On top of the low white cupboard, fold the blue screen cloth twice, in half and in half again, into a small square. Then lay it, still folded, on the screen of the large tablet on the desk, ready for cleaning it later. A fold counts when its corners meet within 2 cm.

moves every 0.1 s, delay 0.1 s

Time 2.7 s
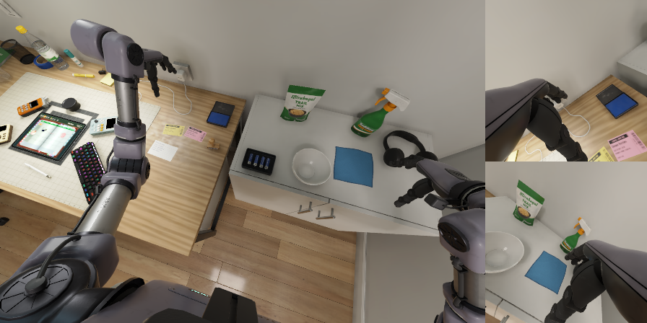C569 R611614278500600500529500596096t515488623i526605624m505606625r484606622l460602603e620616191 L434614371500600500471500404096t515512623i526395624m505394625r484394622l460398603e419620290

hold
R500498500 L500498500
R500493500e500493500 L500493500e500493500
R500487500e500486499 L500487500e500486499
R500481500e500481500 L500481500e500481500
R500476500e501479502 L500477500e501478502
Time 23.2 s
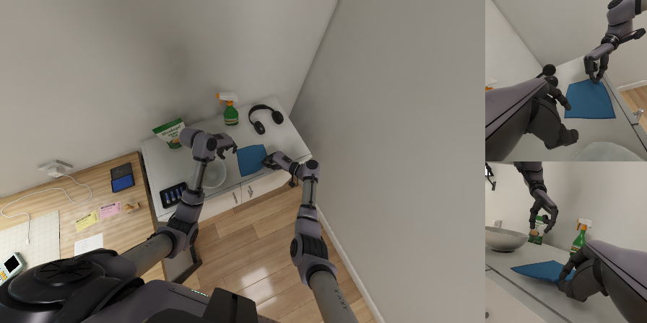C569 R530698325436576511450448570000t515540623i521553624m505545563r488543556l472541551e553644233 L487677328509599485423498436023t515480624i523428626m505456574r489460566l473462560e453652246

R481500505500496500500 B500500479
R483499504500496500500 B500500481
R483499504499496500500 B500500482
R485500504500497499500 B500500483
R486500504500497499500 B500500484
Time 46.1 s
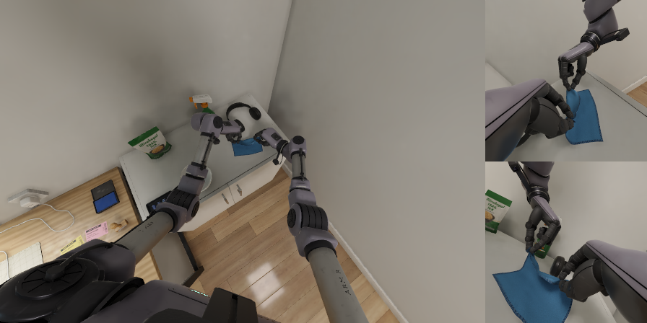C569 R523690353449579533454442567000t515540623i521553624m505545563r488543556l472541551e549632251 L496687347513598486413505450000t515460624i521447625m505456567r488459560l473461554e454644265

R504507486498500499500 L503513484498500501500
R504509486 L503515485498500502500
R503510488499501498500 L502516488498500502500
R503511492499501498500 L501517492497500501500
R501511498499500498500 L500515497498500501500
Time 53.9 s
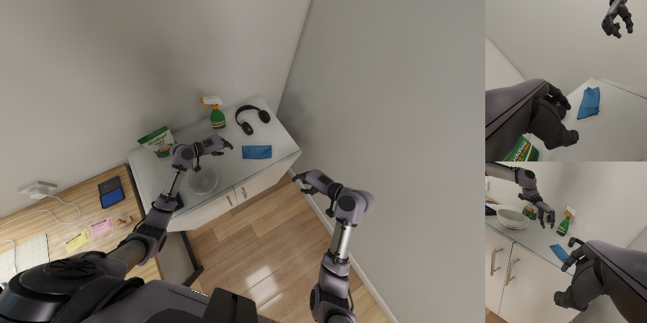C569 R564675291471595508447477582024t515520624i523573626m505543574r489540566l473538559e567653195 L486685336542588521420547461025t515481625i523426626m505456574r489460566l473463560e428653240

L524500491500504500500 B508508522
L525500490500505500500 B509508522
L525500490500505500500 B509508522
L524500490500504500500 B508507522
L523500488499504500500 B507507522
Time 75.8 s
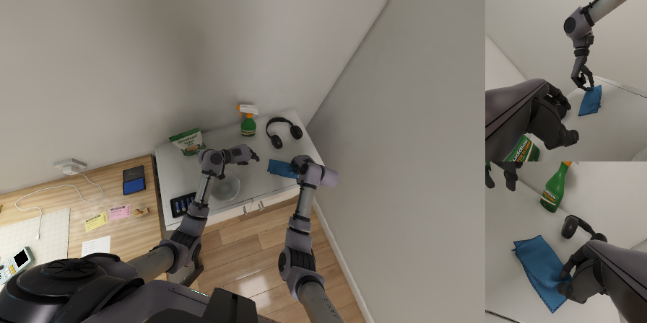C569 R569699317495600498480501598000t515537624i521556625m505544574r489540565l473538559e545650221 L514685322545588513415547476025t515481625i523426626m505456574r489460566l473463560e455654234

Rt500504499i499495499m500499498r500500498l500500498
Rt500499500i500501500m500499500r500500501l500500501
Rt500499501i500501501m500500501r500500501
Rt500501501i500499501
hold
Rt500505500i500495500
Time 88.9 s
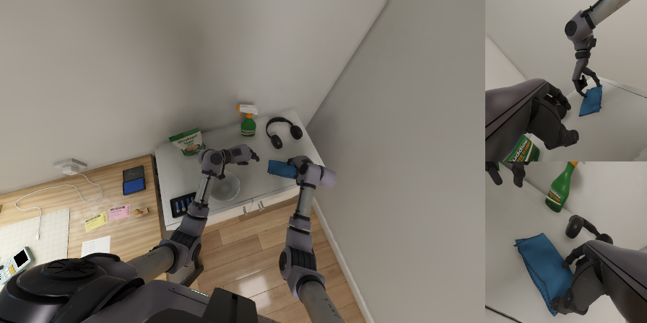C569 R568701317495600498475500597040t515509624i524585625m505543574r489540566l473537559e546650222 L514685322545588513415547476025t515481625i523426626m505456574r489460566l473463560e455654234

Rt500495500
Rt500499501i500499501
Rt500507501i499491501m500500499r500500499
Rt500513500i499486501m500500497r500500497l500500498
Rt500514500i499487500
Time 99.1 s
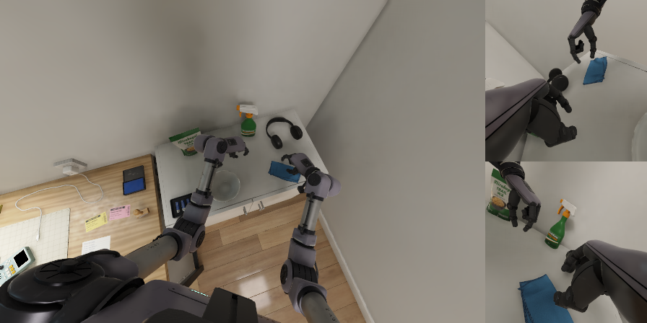C569 R553686319472593523466468588025t515519624i523574625m505544574r489540566l473537560e543652215 L499687333509600503408510461014t515474624i522433625m505457574r489460566l473462559e459651247

R484498503499496502500 L492501507498497507500
R493500502 L496501503499499503500
hold
hold
hold
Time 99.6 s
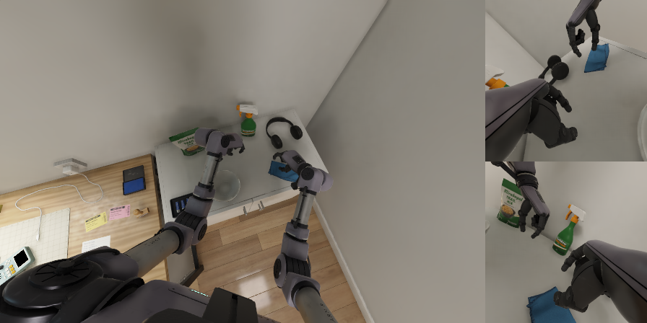C569 R547686321469593521463468587025t515519624i523574625m505544574r489540566l473537560e541651217 L495687335500600500409500458017t515476624i522432626m505456574r489460566l473462560e460650249

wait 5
B499499496
B497497484
R501500499 B494494467
L502500499 B491492451
B489490441
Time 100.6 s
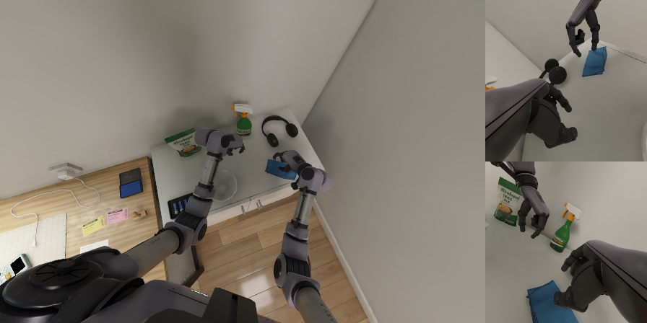C569 R547686321469593521463468587025t515519624i523574625m505544574r489540566l473537560e541651217 L495687335500600500409500458017t515476624i522432626m505456574r489460566l473462560e460650249

B488489435
B488489434
B488490439
B490492451
B493494463
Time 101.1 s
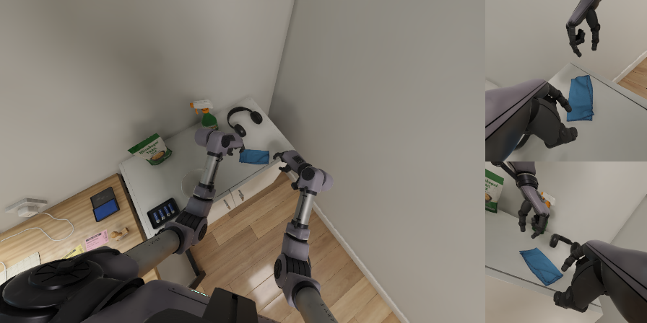C569 R547686320469593521463468587025t515519624i523574625m505544574r489540566l473537560e541651217 L496687335500600500409500458017t515476624i522432626m505456574r489460566l473462560e460650250

B497496479
hold
hold
hold
hold
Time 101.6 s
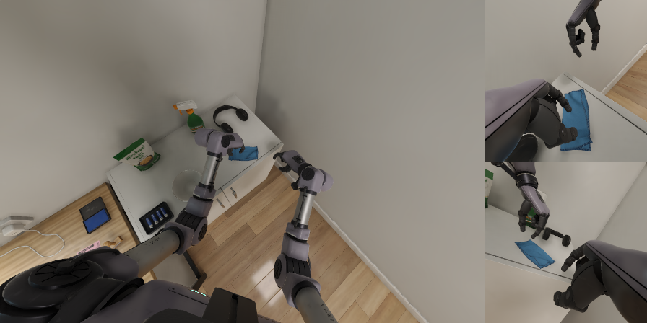C569 R547686321469593521463468587025t515519624i523574625m505544574r489540566l473537560e541651217 L495687335500600500409500458017t515476624i522432626m505456574r489460566l473462560e460650249

hold
hold
hold
L498512499
L497524498
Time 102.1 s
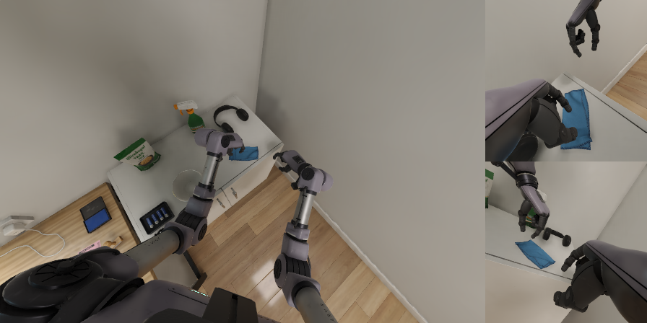C569 R547686320469593521463468587025t515519624i523574625m505544574r489540566l473537560e541651217 L495689335500600500409500458017t515476624i522432626m505456574r489460566l473462560e460650249

L497524498
L498519500
L500513501
L500509500
L500506500
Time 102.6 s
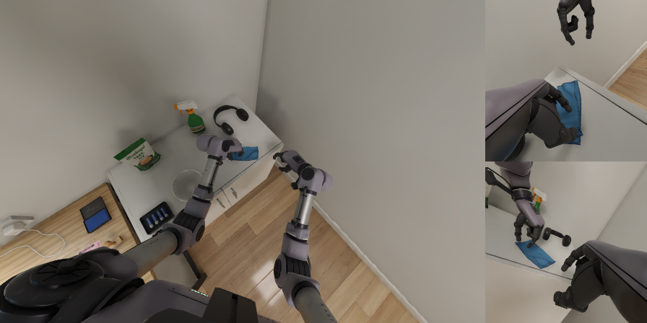C569 R547686320469593521463468587025t515519624i523574625m505544574r489540566l473537560e541651217 L494699335500600500409500458017t515476624i522432626m505456574r489460566l473462560e458650248

L500505500
hold
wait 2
L500501500
L500502500
L500502500
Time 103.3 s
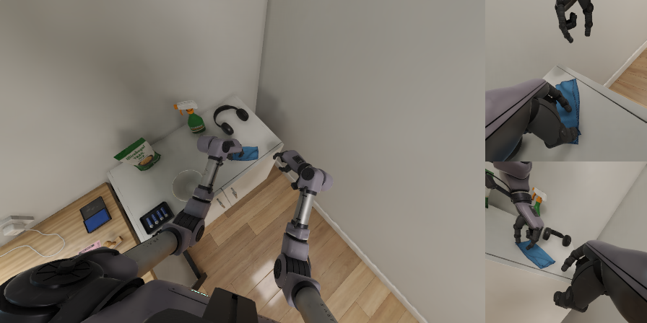C569 R547686320469593521463468587025t515519624i523574625m505544574r489540566l473537560e541651217 L494701335500600500409500458017t515476624i522432626m505456574r489460566l473462560e458650248

L500503500
L500503500
L500502500
L500503500
hold
Lt500499500i500499500
L499502499
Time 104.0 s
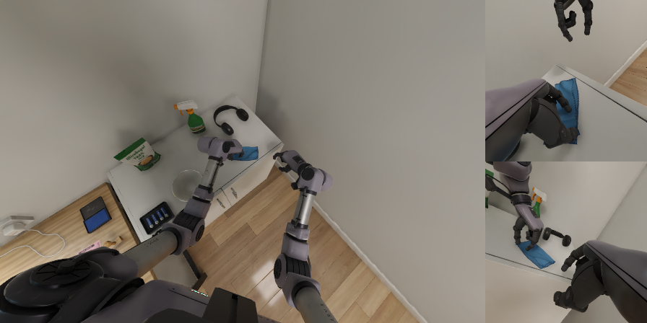C569 R547686320469593521463468587025t515519624i523574625m505544574r489540566l473537560e541651217 L494701335501600500409500458017t515476624i522432625m505456574r489460566l473462560e458650249

Li500498500
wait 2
L500502499500500501500
L500503499
Lt499502500i500497500
L498503499499501501500t499503500
L497503499499502501500t500505501i501494501
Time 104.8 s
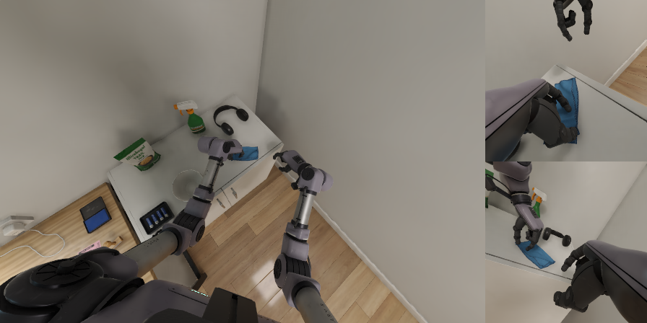C569 R547686320469593521463468587025t515519624i523574625m505544574r489540566l473537560e541651217 L494702335500600500409500458017t515476624i522431625m505456574r489460566l473462560e458650249

L497502499500502501500t500505501
L497503499500502502500t500507501i501493501
L498503499499502502500t500506500i501493500
L498503499499502502500t500504500
L498503499499502502500i500493500
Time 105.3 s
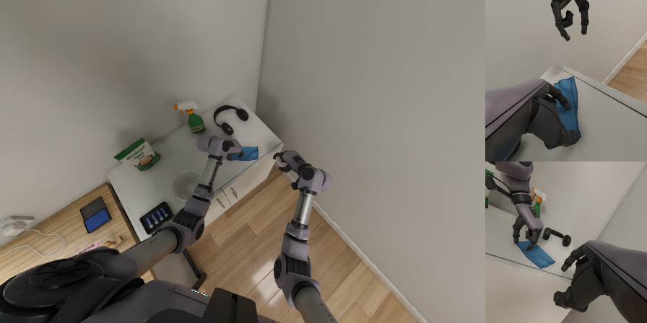C569 R547686320469593521463468587025t515519624i523574625m505544574r489540566l473537560e541652217 L493701335498600499408498462027t515483625i523426625m505456574r489460566l473462560e458650250

L498503499499502502500t500499499
L499503499
Li500496501
hold
hold
L500495499i500497501
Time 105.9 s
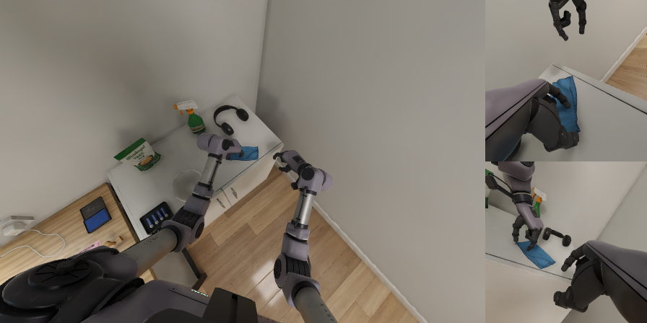C569 R547686320469593521463468587025t515519624i523574625m505544574r489540566l473537560e541651217 L493701335497600499407496464028t515483624i523423626m505456574r489460566l473462560e458650251

L501487499
L506484503500502500500i500502500
L511486507500504499500t500499500i500502499
L514491509500506499500t500498500i499505499
L515495510500507498500i500503499
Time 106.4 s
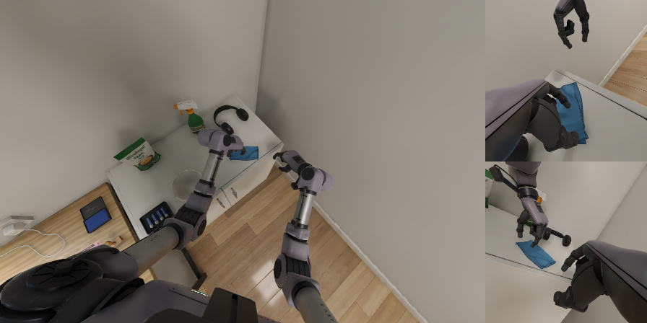C569 R547686320469593521463468587025t515519624i523574625m505544574r489540566l473537560e541651217 L497695337497600499405497469028t515482624i523422626m505456574r489460566l473462560e461648254

L516497510500507498500t500494500i499506500m500500498r500500498l500500498
L515499510501506499500t500499500i500502500m500500501r500500499l500500499
L512499508501505499500t500499500i500502500m500501500
L508500504500503499500t500502500m500500501r500500501l500500501
L504500502
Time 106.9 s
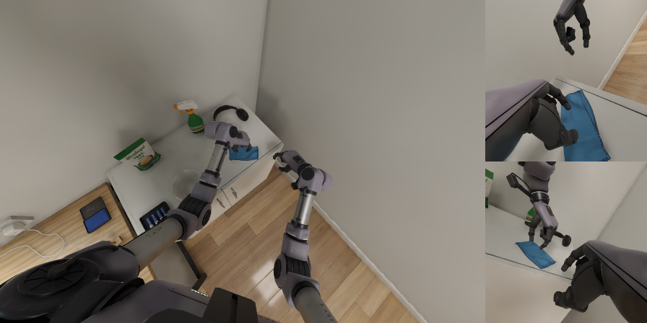C569 R547686320469593521463468587025t515519624i523574625m505544574r489540566l473537560e541651217 L504694342499600499402499479023t515480624i523427625m505457574r489460565l473462559e464644261

hold
hold
hold
L501508502500501500500
L503516503501502499500
L502514502
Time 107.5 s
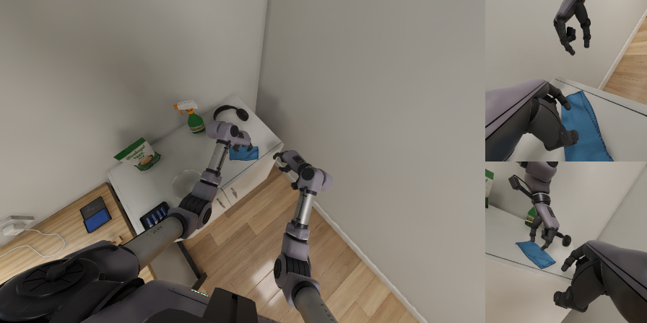C569 R547686320469593521463468587025t515519624i523574625m505544574r489540566l473537560e541651217 L505697342500600499402500480024t515481624i523427625m505457574r489460566l473462560e464643263

L501509500
L500506500
L500503500
hold
hold
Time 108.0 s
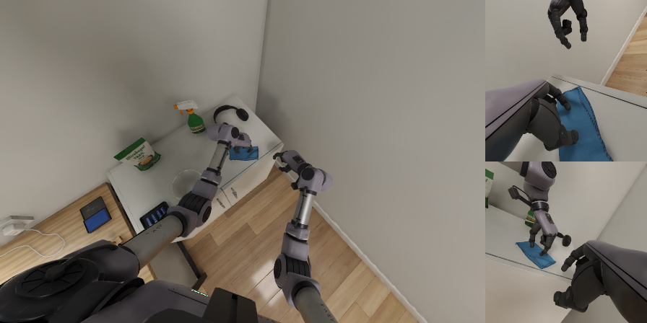C569 R547686320469593521463468587025t515519624i523574625m505544574r489540566l473537560e541651217 L505700343500600500402500480024t515481624i523427625m505457574r489460566l473462560e464643263

hold
L500502500
L500503500
L500503500
L500503500
L500503500
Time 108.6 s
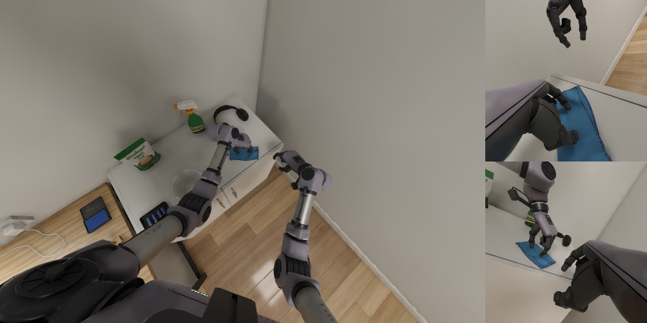C569 R547686320469593521463468587025t515519624i523574625m505544574r489540566l473537560e541651217 L505702343501600500402501480024t515481624i523427625m505457574r489460566l473462560e464643263

L499504500i500499501
hold
L499503499t500499501i500500501
Lt500498500i500502500
Lt500493499i499507499m500500498r500500498l500500498
Lt500489498i499510498m500500497r500500497
L499503498m500500497l500500497
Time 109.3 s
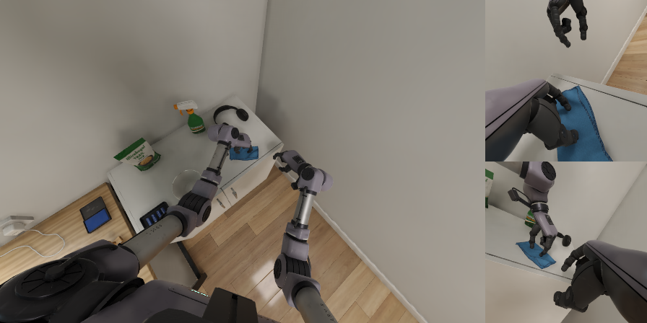C569 R547686320469593521463468587025t515519624i523574625m505544574r489540566l473537560e541651217 L505702343501600500402501480019t515477624i522431625m505456573r489460565l473462559e464643263

L499503498t501492499i500507499m500500497r500500497
Lt501497500i500503500m500500497r500500497l500500498
L500503499t500500501i500500501m500500497l500500498
Lm500500497r500499497l500500498
Li500498501r500499499l500499499
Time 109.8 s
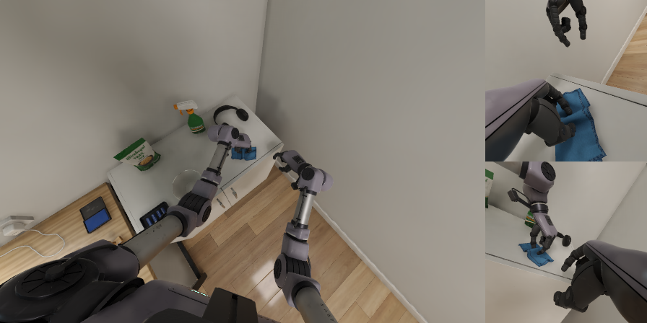C569 R547686320469593521463468587025t515519624i523574625m505544574r489540566l473537560e541651217 L505702343501600500402501480006t516469623i522439624m505456568r489460560l473462555e464643263

hold
Lt499503501i500497501m500500502r500500502l500499501
Lt500504501i501495501m500500505r500501504l500500503
Lt500506501i501493501m500500506r500501506l500501504
Lm500500505l500501504
Lt499506501i500494501
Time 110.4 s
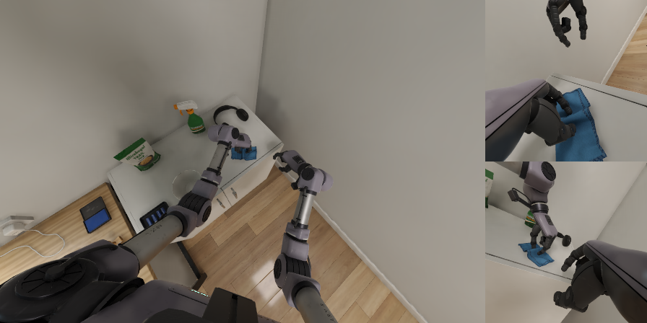C569 R547686321469593521463468587025t515519624i523574625m505544574r489540566l473537560e541651217 L505702343501600501402501480009t516471624i522436625m505457572r489460564l473462558e464643263

Lt499502501i500498501
Lt500498500i500500501
Lt500493499i499505499m500500498r500500498l500500498
Lt500490498i499508498m500500497r500500497
Lm500500497l500500497
L499503498t501494499i500505499m500500497r500500497
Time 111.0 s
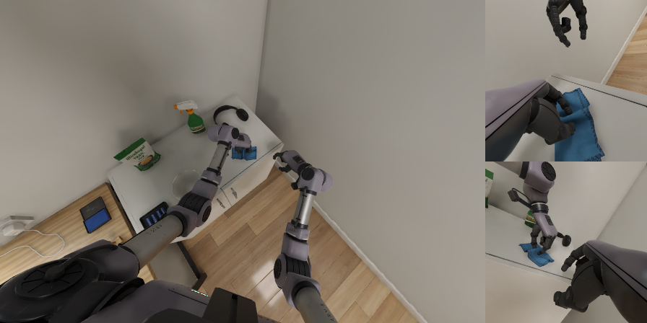C569 R547686320469593521463468587025t515519624i523574625m505544574r489540566l473537560e541651217 L505702343501600500402501480000t515464622i522441623m505457571r489460563l473462557e464643263

Lt501496499i500503499m500500497r500500497l500500498
Lm500500497l500500498
L500503499t500497500i500502500m500500497r500500497l500500498
L500503499m500500497l500500498
Li500502500m500500497r500499497l500499498
L499504498m500500497l500499498
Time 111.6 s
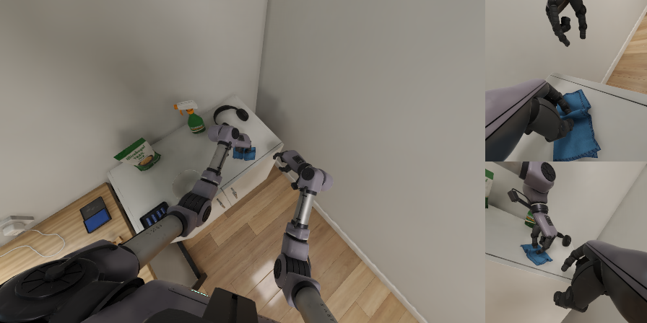C569 R547686320469593521463468587025t515519624i523574625m505544574r489540566l473537560e541651217 L505702343501600500402501480000t516460622i521445623m505456566r489460559l473462554e464643263

Lr500499498l500499498
Lt500498500i500503500m500499498r500499499
L500503498r500499499l500499499
Lt500497499r500499499l500499499
L499504499t501496499i500504499r500499499
Lt501495499l500499499
hold
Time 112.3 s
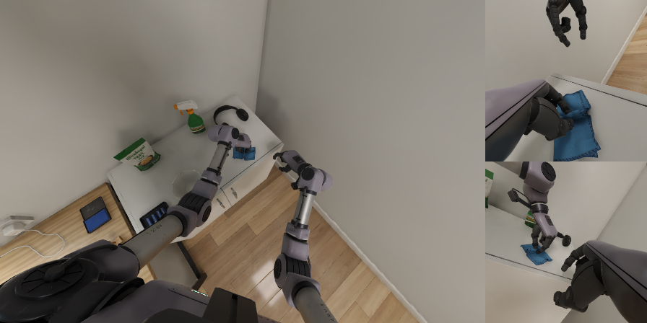C569 R547686320469593521463468587025t515519624i523574625m505544574r489540566l473537560e541651217 L505702343501600500402501480000t516459623i521445624m505455563r488457556l472460551e464643263

L499503498
Li499505498
Lt500495498
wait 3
L499504498
hold
hold
L499496498
L499488499499501499500
L499479501499500494500
L499474501499500489500
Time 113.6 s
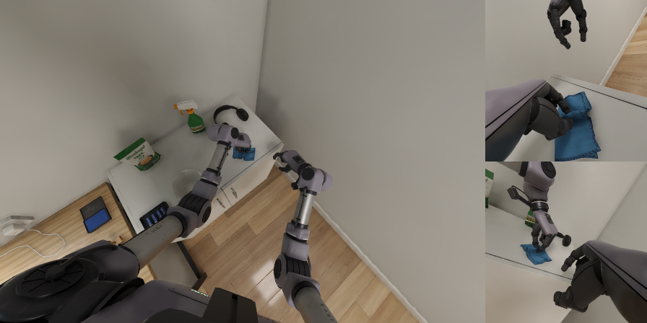C569 R547686320469593520463468587025t515519624i523574625m505544574r489540566l473537560e541651217 L505698342502600500402502481000t515459623i521446624m505455563r488457556l472460551e463643263

L499473500499500485500
L501473500498500482500
L502477500498500482500
L503481500498500482500
L503486500498500481500
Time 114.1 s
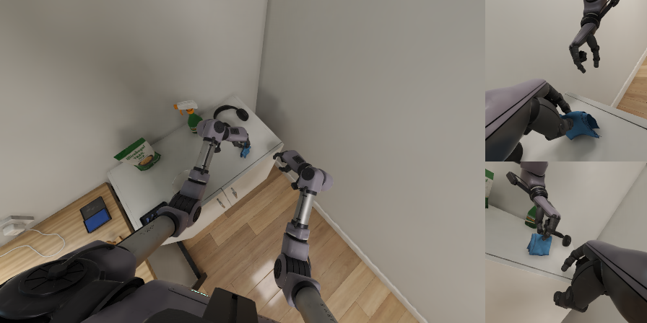C569 R547686320469593521463468587025t515519624i523574625m505544574r489540566l473537560e541651217 L507684342531595498407530480000t515459623i521446624m505455563r488457556l472460551e452646263

L502491500498500482500
L501496500499500488500
hold
hold
hold
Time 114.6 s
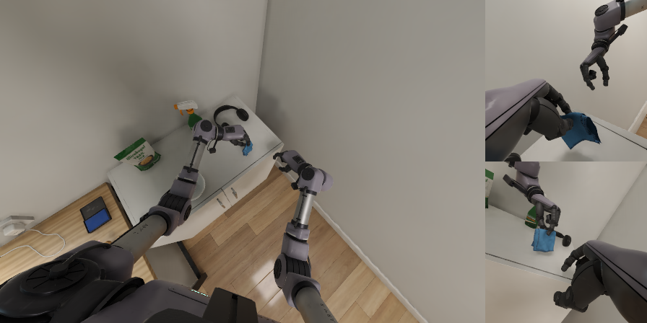C569 R547686320469593521463468587025t515519624i523574625m505544574r489540566l473537560e541651217 L508680342550586496415549480000t515459623i521446624m505455563r488457556l472460551e446646264

hold
hold
hold
hold
hold
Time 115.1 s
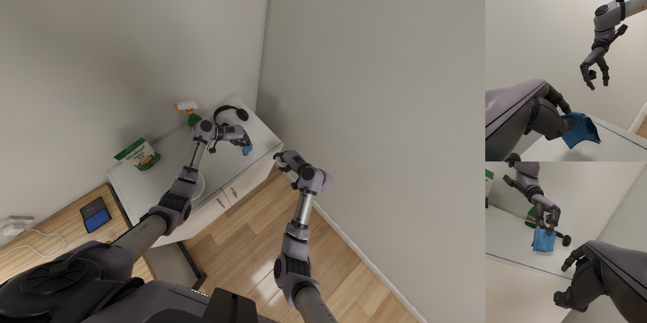C569 R547686320469593521463468587025t515519624i523574625m505544574r489540566l473537560e541651217 L508680342550586496415548479000t515459623i521446624m505455563r488457556l472460551e446646264

hold
hold
hold
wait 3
L504503498500493500500
L507506497500486500500
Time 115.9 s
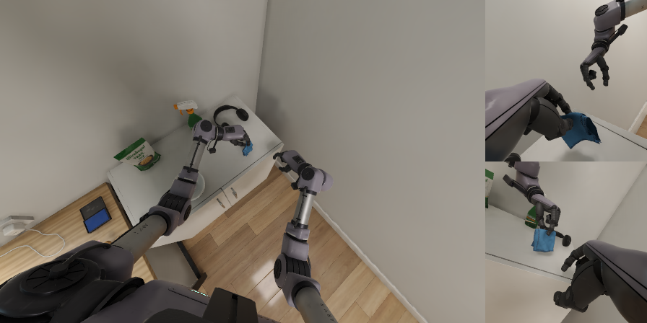C569 R547686321469593521463468587025t515519624i523574625m505544574r489540566l473537560e541652217 L509681342550586498416548476000t515459623i521446624m505455563r488457556l472460551e447647262

L508509495500483500500
L507510497500483500500
L504510498500483500500
L499509499501484500500
L492508500500490498500
